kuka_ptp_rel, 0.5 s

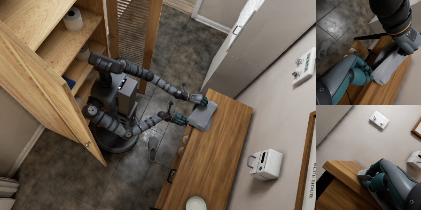R joints -46 24 -148 60 34 -26 -73, -594 -305 837, -74 -16 -65, -63 -15 76, 7, tips 19 34 125, 21 57 125, 4 56 125, -12 54 121, -28 53 109. L joints -64 4 -110 66 -30 -48 101, -518 -108 833, -99 -10 -13, -16 52 84, 2, tips 15 -35 126, 22 -53 126, 4 -52 126, -13 -47 122, -28 -49 109. Torso joints 603. Camera -346 549 2402, 4 -39 -92, -91 -39 13

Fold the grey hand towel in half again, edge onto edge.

R: GRIP(0.0)
L: PTP_REL {A1 -1.85, A2 -1.47, A3 0.06, A4 -6.93, A5 -4.07, A6 3.86, A7 4.32}
L: GRIP(0.0)
